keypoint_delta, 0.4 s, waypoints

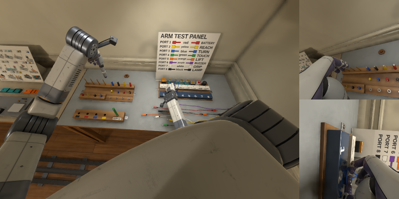R 207 702 540, 66 64 39, -48 -3 88, 0, tips 18 35 106, 22 47 106, 6 44 70, -10 40 62, -21 39 56. L -255 385 446, 0 100 0, 46 0 -89, 96, tips 15 12 123, 21 -106 124, 4 -106 125, -13 -107 122, -28 -104 102. Base. Camera 741, 0 84 54, 100 0 0

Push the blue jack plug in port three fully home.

R498503503503500496498499504t501512495i500492495m500500495r499501497l500501497 L500501501500499500500499500 B500500500
